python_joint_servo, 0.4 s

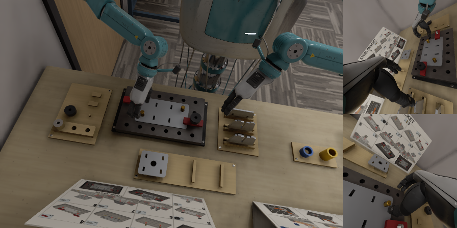R joints 24 57 -61 124 7 -78 88, 367 -277 106, 0 0 -100, 93 -36 0, 57, tips 15 11 124, 21 82 125, 4 83 126. L joints 55 35 -81 128 30 -73 51, 346 32 198, 0 0 -100, -76 65 0, 83, tips 15 2 125, 24 -96 125, 7 -96 125. Torso joints 475. Base. Camera 766 -187 800, -49 2 -87, -12 99 10
right.servo_j([0.410, 1.003, -1.067, 2.166, 0.130, -1.369, 1.539])
right.gripper.move(0.057)
right.move_thumb(0.015, 0.011, 0.124)
right.move_index(0.021, 0.082, 0.125)
right.move_middle(0.004, 0.083, 0.126)
left.servo_j([0.961, 0.604, -1.417, 2.230, 0.532, -1.274, 0.882])
left.gripper.move(0.083)
left.move_thumb(0.015, 0.002, 0.125)
left.move_index(0.024, -0.096, 0.125)
left.move_middle(0.007, -0.096, 0.125)
torso.move(0.475)
base.move(0.000, 0.000, 0.000)

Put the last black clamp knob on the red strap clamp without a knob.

right.servo_j([0.340, 1.267, -0.981, 2.067, 0.250, -1.091, 1.596])
right.move_thumb(0.016, 0.011, 0.124)
left.servo_j([0.962, 0.604, -1.417, 2.231, 0.533, -1.276, 0.882])
